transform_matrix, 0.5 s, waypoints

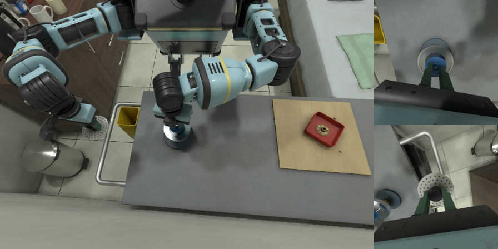R 547 -296 161, 0 0 -100, -12 -99 0, 29. L 514 -19 122, 0 0 -100, 21 98 0, 17. Base. Camera 763 59 709, -39 -6 -92, -5 100 -5
right matrix: 0.993 -0.122 -0.003 0.547 -0.122 -0.993 -0.001 -0.296 -0.002 0.002 -1.000 0.161; gripper: 0.029
left matrix: -0.978 0.208 -0.001 0.514 0.208 0.978 -0.002 -0.019 0.001 -0.002 -1.000 0.122; gripper: 0.017
base: 0.000 0.000 0.000

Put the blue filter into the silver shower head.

right matrix: 0.993 -0.122 -0.003 0.547 -0.122 -0.993 -0.001 -0.295 -0.002 0.002 -1.000 0.162; gripper: 0.000
left matrix: -0.978 0.208 -0.001 0.512 0.208 0.978 -0.002 -0.017 0.000 -0.002 -1.000 0.116; gripper: 0.012
base: 0.000 0.000 -0.001
